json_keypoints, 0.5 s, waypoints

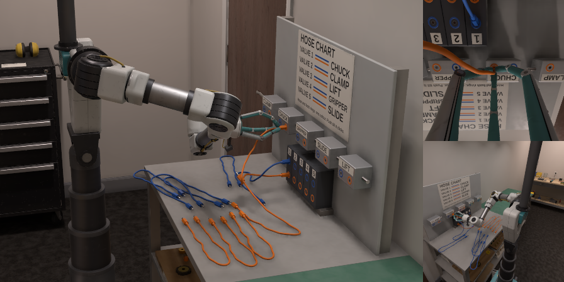R 674 -21 218, 99 0 -12, 6 87 49, 3, tips 0 -7 200, 9 5 200, -4 4 198. Base. Camera -233 -2191 1025, 28 90 -34, 96 -29 1
{"arm": {"points": [554.5, -20.8, 232.8, 672.9, -30.4, 212.2, 674.2, -10.6, 223.5], "thumb": [0.0, -7.3, 199.9], "index": [9.3, 5.2, 200.0], "middle": [-3.9, 3.8, 197.6]}, "base": [0.0, 0.0, 0.000]}

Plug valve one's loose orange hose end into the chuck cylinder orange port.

{"arm": {"points": [551.6, -20.2, 229.2, 670.1, -29.8, 209.5, 671.4, -12.5, 219.4], "thumb": [0.0, 5.6, 195.3], "index": [-5.8, -1.2, 195.3], "middle": [-2.2, 0.4, 199.9]}, "base": [0.3, 0.0, 0.000]}
